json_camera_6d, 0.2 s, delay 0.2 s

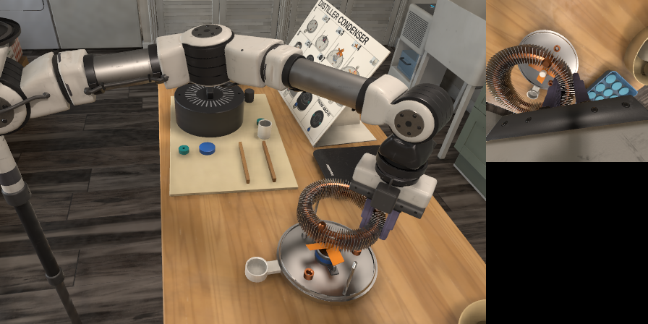R 221 109 659, -5 77 63, 84 37 -39, 24. Base. Camera 632, 5 -77 -63
{"arm": {"position": [0.221, 0.109, 0.659], "rotation": [0.537, -0.514, 0.669, 0.842, 0.374, -0.388], "gripper": 0.024}, "base": [0.000, 0.000, 0.000]}

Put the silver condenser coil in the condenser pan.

{"arm": {"position": [0.221, 0.114, 0.663], "rotation": [0.537, -0.516, 0.668, 0.842, 0.378, -0.385], "gripper": 0.001}, "base": [0.000, 0.000, 0.000]}
